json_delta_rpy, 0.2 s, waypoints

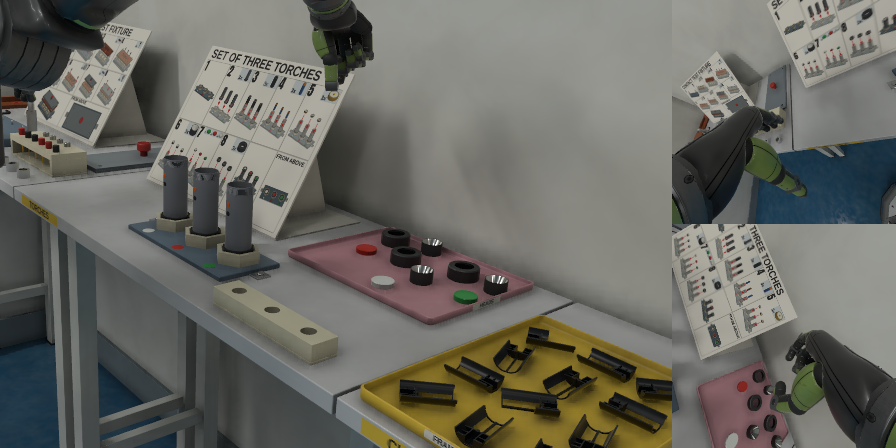R 499 -365 260, 14 -16 -98, 95 29 9, 22, tips 17 21 107, 17 72 108, 6 44 74, -10 40 66, -21 39 59. L 390 216 181, 0 -1 -100, -100 0 0, 96, tips 15 12 123, 21 -106 124, 4 -106 125, -13 -107 122, -28 -104 102. Base. Camera -523 -881 422, 85 42 -31, 46 -88 7

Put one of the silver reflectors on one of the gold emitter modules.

{"right": {"position": {"x": -10.9, "y": -61.2, "z": 7.9}, "rotation": {"roll": -0.2, "pitch": -1.7, "yaw": -7.0}, "grip": 0.23, "thumb": {"thumb_x": 0.2, "thumb_y": -0.2, "thumb_z": -0.4}, "index": {"index_x": -0.5, "index_y": 0.3, "index_z": 0.2}, "middle": {"middle_x": 0.0, "middle_y": 0.0, "middle_z": 0.1}, "ring": {"ring_x": 0.0, "ring_y": 0.0, "ring_z": 0.1}, "little": {"little_x": 0.2, "little_y": 0.0, "little_z": -0.1}}, "left": {"position": {"x": 0.2, "y": -0.2, "z": 0.4}, "rotation": {"roll": 0.1, "pitch": -0.1, "yaw": 0.0}}}
